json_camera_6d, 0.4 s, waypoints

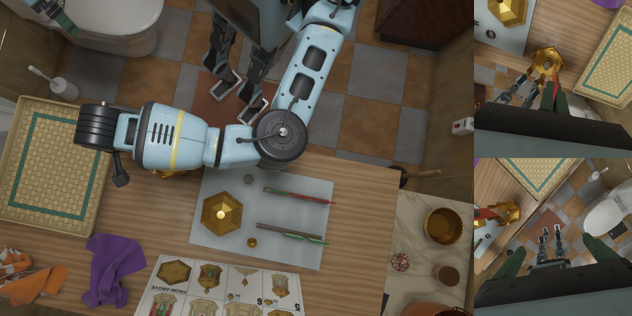R -360 -288 637, 0 12 99, -73 -68 8, 110. L -235 -25 771, 1 12 99, -100 -5 1, 3. Base. Camera 1028, 0 -12 -99
{"right": {"position": [-0.360, -0.288, 0.637], "rotation": [-0.684, 0.724, -0.086, -0.729, -0.679, 0.080], "gripper": 0.110}, "left": {"position": [-0.235, -0.025, 0.771], "rotation": [-0.053, 0.991, -0.122, -0.999, -0.052, 0.013], "gripper": 0.003}, "base": [0.000, 0.000, 0.000]}

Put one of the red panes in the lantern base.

{"right": {"position": [-0.359, -0.288, 0.638], "rotation": [-0.684, 0.724, -0.086, -0.729, -0.679, 0.081], "gripper": 0.110}, "left": {"position": [-0.263, -0.041, 0.789], "rotation": [-0.176, 0.977, -0.120, -0.984, -0.174, 0.023], "gripper": 0.000}, "base": [0.000, 0.000, 0.000]}
